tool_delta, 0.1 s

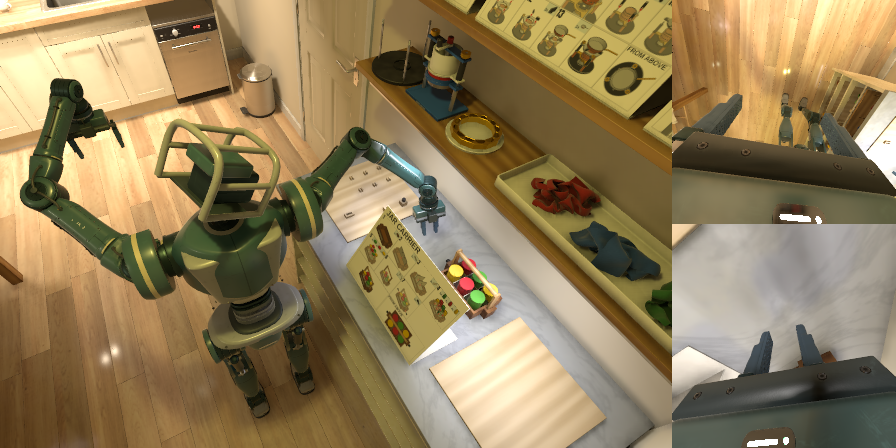R 374 1217 923, 19 96 -19, 97 -15 21, 34. L -729 857 964, 0 100 0, 90 0 44, 110. Base. Camera 1274, 1 79 62, 100 -1 0

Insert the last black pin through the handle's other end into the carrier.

R541492482500526515500 L500500500 B500500500
